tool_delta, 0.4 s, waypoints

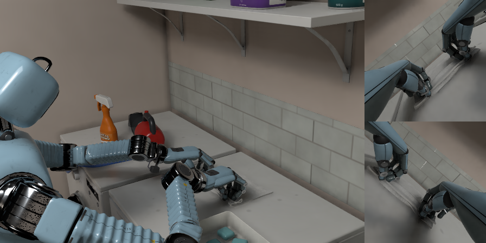R 104 673 1165, 20 97 16, 75 -26 61, 0, tips 16 78 125, 24 93 127, 7 94 127, -11 91 122, -28 93 106. L 32 673 1294, 25 96 7, -92 26 -28, 0, tips 16 -79 126, 26 -93 128, 7 -96 127, -11 -91 123, -28 -93 106. Camera 695, -2 34 94, 100 6 0

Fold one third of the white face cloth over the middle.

R500499503502500500500t500500500i500499500m500499500r500500500l500500500 L499501503499500500500t500494498i499503500m500503500r500501500l500501500
